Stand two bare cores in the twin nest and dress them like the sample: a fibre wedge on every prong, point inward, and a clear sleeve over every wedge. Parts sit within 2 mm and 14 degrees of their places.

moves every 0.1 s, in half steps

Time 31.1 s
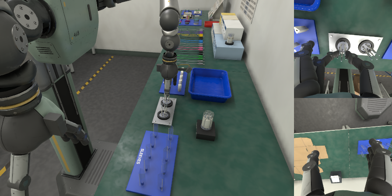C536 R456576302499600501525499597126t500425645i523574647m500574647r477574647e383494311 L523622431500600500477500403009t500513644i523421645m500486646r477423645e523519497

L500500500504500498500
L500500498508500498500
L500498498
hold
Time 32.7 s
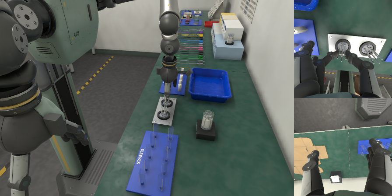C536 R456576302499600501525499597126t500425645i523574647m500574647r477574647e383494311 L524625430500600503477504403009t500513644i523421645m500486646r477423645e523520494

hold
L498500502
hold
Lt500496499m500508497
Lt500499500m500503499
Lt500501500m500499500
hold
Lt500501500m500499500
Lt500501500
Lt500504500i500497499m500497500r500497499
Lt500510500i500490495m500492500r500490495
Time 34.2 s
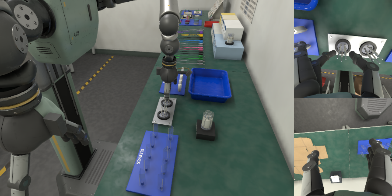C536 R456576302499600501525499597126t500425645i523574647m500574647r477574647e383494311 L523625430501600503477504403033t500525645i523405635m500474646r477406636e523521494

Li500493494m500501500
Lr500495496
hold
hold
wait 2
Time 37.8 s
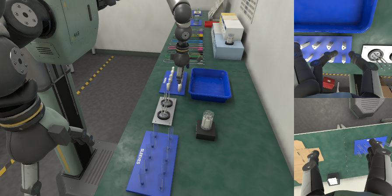C536 R457583305505599510527489596126t500425645i523574647m500574647r477574647e380501309 L542621460502600505468505405027t500524645i523398629m500479646r477397629e520514518

R511532528512500494500e497550482
R517534531514498492500e501554482
R521534537514496492500e505556482
R528534543514496492500e511558482
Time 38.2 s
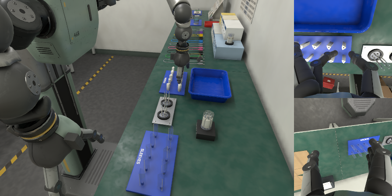C536 R462591313510597520524478595126t500425645i523574647m500574647r477574647e380512305 L542621460502600505468505405027t500524645i523398629m500479646r477397629e520513518

R532534549514494492500e519558481
R538532557516492491500e527560481
R542528561514488492500
R544526566512486492500e541554483 L498500502
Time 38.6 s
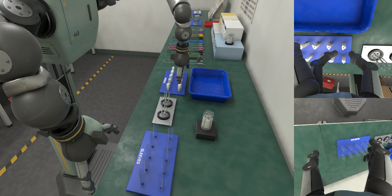C536 R469598323514594531517467593126t500425645i523574647m500574647r477574647e385524301 L542621460502600505468505405027t500524645i523398629m500479646r477397629e520513518

R546520568512486494500
R549514572510484492500
R547512572508482494500e560532490
R547506572506480494500e568526492 Le502506500
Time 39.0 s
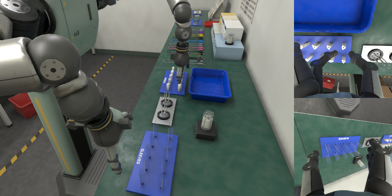C536 R481602341513591540502459591126t500425645i523574647m500574647r477574647e396533298 L542621460502600505468505405027t500524645i523398629m500479646r477397629e520513518

R545502570502478494500e570514494
R540498569498478494500e574504495
R536496565496478496500e574494499
R530496555494478496500e570488502
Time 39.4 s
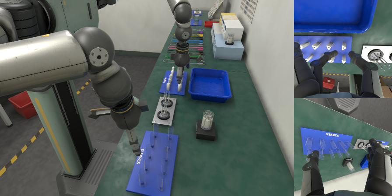C536 R490602354510591541485461591126t500425645i523574647m500574647r477574647e412534298 L542622460502600505468505405027t500524645i523398629m500479646r477397629e521514518

R528492547490480496500e568478506
R523492541488480496500e566470508 Le500500498
R519490533486482497500e560462512
R515490525486482497500e557456514
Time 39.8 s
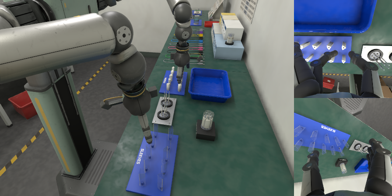C536 R495601362507594533471470591126t500425645i523574647m500574647r477574647e425527299 L542621460502600505468505405027t500524645i523398629m500479646r477397629e520514518

R513492516484486499500e549458514
R512490510484488497500e547452518
R508490504482488497500e537454519
R508488498482490497500e533450521
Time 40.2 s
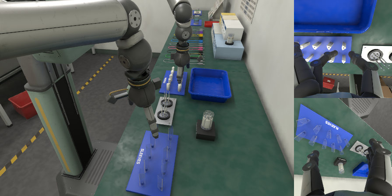C536 R497599363506598521461483591126t500425645i523574647m500574647r477574647e434517303 L542622460502600505468505405027t500524645i523398629m500479646r477397629e520514518

R506490492484492499500e527456519
R506486490484494499500e523456519
R504490488486496499500e521460519
R504490488488496498500
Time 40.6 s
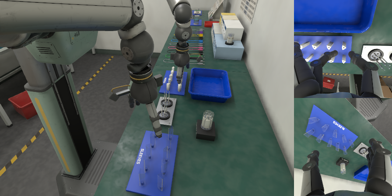C536 R499597360506599511457493590126t500425645i523574647m500574647r477574647e438508307 L542621460502600505468505405027t500524645i523398629m500479646r477397629e520514518

R504490490488496498500e515470515
R500494490490498498500
R500492494494500498500e506480510
R500494496496500500500
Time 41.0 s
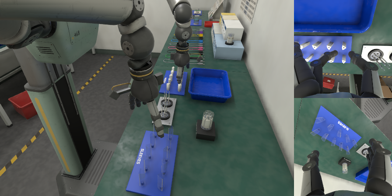C536 R500596358507600505456499590126t500425645i523574647m500574647r477574647e439503309 L542621460502600505468505405027t500524645i523398629m500479646r477397629e520514518

hold
hold
hold
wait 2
R496496502
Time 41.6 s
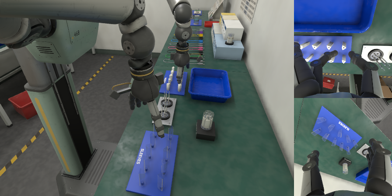C536 R500596358507600504456499590126t500425645i523574647m500574647r477574647e440502309 L542621460502600505468505405027t500524645i523398629m500479646r477397629e520514518

hold
hold
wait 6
R495504516502494496500 L498504502500498500500
R491514532504490494500 L498510500500496500500
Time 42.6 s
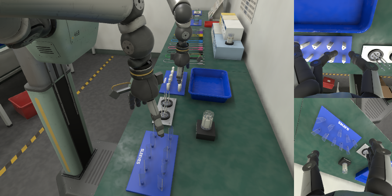C536 R499596359508600505455499589126t500425645i523574647m500574647r477574647e440503309 L542622460502600505468505405027t500524645i523398629m500479646r477397629e520514518

R486524551506484490500 L498514498500494500500
R484532565510478488500 L498514498500494500500
R485534571509478486500 L498514500500496500500
R487532573509478486500e522518505 L498514500500496500500
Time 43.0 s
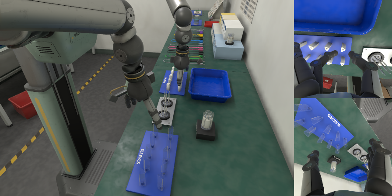C536 R497602372515598512442499582126t500425645i523574647m500574647r477574647e442507308 L542625459501600505472505404027t500524645i523398629m500479646r477397629e521516517

R487534573511476486500 L498512502498494500500
R486534567509478486500 L498512502
R490532546508484490500 L498512500500498500500
R493530528508488492500 L498512500
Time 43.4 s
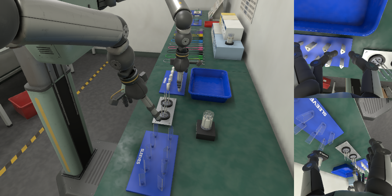C536 R494610386521595521430500572126t500425645i523574647m500574647r477574647e447512310 L542628460501600505475505403027t500524645i523398629m500479646r477397629e521519517

R497530518508490494500 L498512500
R497530516506492494500 L498514500
R499524514504494496500e506518500 L498514500
R500518512504496498500 L500510500
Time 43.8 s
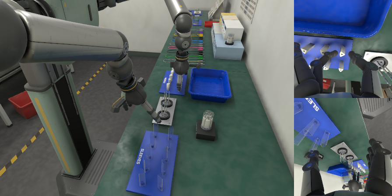C536 R494616389524593527426500567126t500425645i523574647m500574647r477574647e448518309 L542632459501600505475505403027t500524645i523398629m500479646r477397629e522521516

L500504502
hold
hold
L498498500
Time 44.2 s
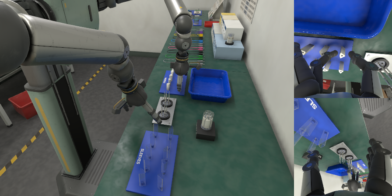C536 R494617390524593528426499567126t500425645i523574647m500574647r477574647e448519309 L542632459501600505475505403027t500524645i523398629m500479646r477397629e522521516

R498500502
hold
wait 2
L498496502t500496499m500503500
Lt500494499m500506500
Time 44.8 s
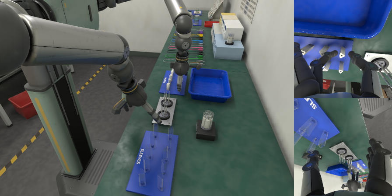C536 R494618390524593528426499567126t500425645i523574647m500574647r477574647e448519309 L542632459501600505475505403027t500523645i523398629m500479646r477397629e522521516

L498496502t500494500m500509501
Lt500495500m500504500
Lt500496500m500505500
Lt500495500
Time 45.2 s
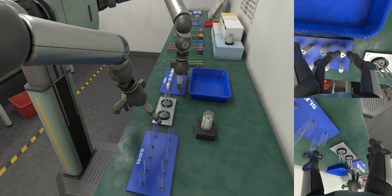C536 R494618390524593528426499567126t500425645i523574647m500574647r477574647e448519309 L542632459501600505475505403014t500518645i523398629m500486647r477397629e522521516

Lt500499499m500503499
Lt500496498i500503503m500508497r500502502
Lt500495498i500506505m500511496r500506505
Lm500509496r500508506
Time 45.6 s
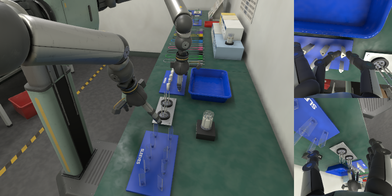C536 R494618390524593528426499567126t500425645i523574647m500574647r477574647e448519309 L542632459501600505475505403010t500516644i523400631m500488646r477399631e522521516

Lt500494498i500506505m500508497r500507506
Li500506505r500506505
Li500507505r500507505
Li500507505r500506504
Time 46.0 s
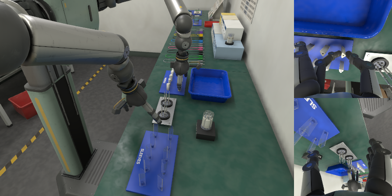C536 R494618390524593528426499567126t500425645i523574647m500574647r477574647e448519309 L542632459501600505475505403008t500515644i523407637m500489646r477408638e522521516

hold
Li500505503r500504502
Lr500505503
L498494502
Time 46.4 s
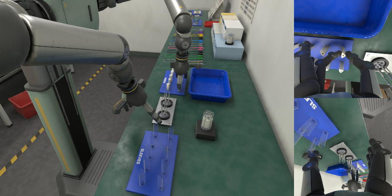C536 R494618390524593528426499567126t500425645i523574647m500574647r477574647e448519309 L542632459501600505475505403007t500515644i523414641m500489646r477414642e522521516

L498488502i500503502r500505502
L498482502
L498480502
L498480502i500501500r500504502
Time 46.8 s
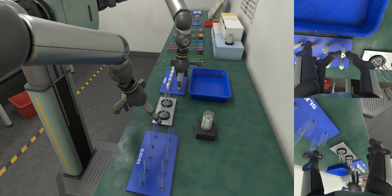C536 R494618390524593528426499567126t500425645i523574647m500574647r477574647e448519309 L542628460501600505475505403007t500515644i523416643m500489646r477419643e521519517

L498480500i500499499
L498472496
R498498500 L498462494i500502501
L494458490
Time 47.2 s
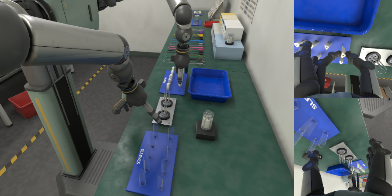C536 R494618390524593528426499567126t500425645i523574647m500574647r477574647e448519309 L542621459501600505475505403007t500515644i523416643m500489646r477422645e521516517

L490456488e496472490
L481456483
L475458479
L475466483
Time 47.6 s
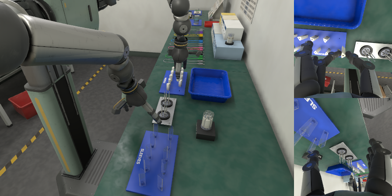C536 R494618390524593528426499567126t500425645i523574647m500574647r477574647e448519308 L538612454501600505475505403007t500515644i523418644m500489646r477422645e520510516

L482476489
L488488496t500496499i500501500m500506498
Lt500498499i500499499m500503499r500496498
Lt500498500i500496497r500492496
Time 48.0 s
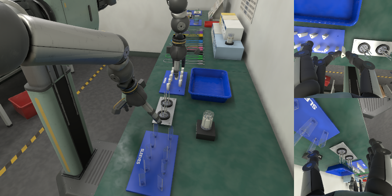C536 R494618390524593528426499567126t500425645i523574647m500574647r477574647e448519308 L536610453501600505475505403008t500515644i523419644m500489646r477421645e519508515

Li500493496m500503499r500491495
Li500493496r500492495
hold
hold
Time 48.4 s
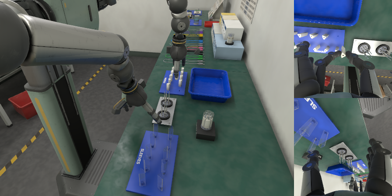C536 R494618390524593528426499567126t500425645i523574647m500574647r477574647e448519308 L536610453501600505475505403008t500515645i523412640m500489646r477412639e519508515

L492498486t500497499i500498499r500497499
L485498469
L478500453498502500500
L476502441498504500500
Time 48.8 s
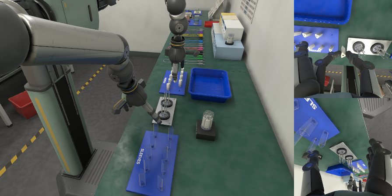C536 R494618390524593528426499567126t500425645i523574647m500574647r477574647e448519309 L533610447501600504475504403008t500515645i523410639m500489646r477409638e520509510

L472500437m500504499r500499499
L470496437498502500500
L472494439496502500500
L472496443r500501500
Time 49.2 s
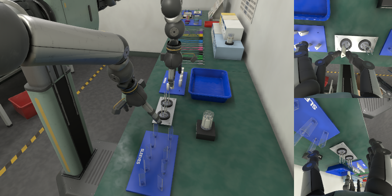C536 R494618390524593528426499567126t500425645i523574647m500574647r477574647e448519309 L527610431501600503472503404008t500515645i523410639m500489646r477408638e521510498

L472498443498502500500
L472498439498504500500e496498442
L470500441
L470502449498502500500
